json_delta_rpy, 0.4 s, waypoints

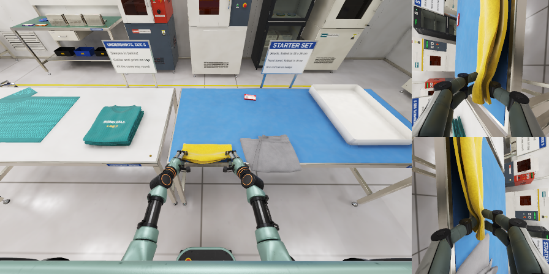R 591 -123 66, 85 29 -44, 46 0 89, 4, tips 0 -11 144, 12 10 146, -12 10 146. L 591 118 65, 85 -29 -44, -46 1 -89, 3, tips 0 10 144, 12 -10 146, -12 -10 145. Base. Head 0 50. Camera 129 0 781, 64 0 -77, 0 -100 0

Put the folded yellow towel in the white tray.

{"right": {"position": {"x": 99.9, "y": -0.1, "z": 120.6}, "rotation": {"roll": -1.0, "pitch": 17.7, "yaw": -1.6}, "grip": 0.00, "thumb": {"thumb_x": 0.0, "thumb_y": 19.1, "thumb_z": -9.3}, "index": {"index_x": 0.0, "index_y": -14.7, "index_z": -6.3}, "middle": {"middle_x": 0.0, "middle_y": -14.3, "middle_z": -6.2}}, "left": {"position": {"x": 99.3, "y": -0.1, "z": 121.5}, "rotation": {"roll": 1.2, "pitch": 17.8, "yaw": 1.9}, "grip": 0.00, "thumb": {"thumb_x": 0.0, "thumb_y": -19.0, "thumb_z": -10.0}, "index": {"index_x": 0.0, "index_y": 14.1, "index_z": -6.2}, "middle": {"middle_x": 0.0, "middle_y": 13.4, "middle_z": -5.9}}, "base": {"forward": 0.2, "left": 0.0, "turn_left": 0.0}}
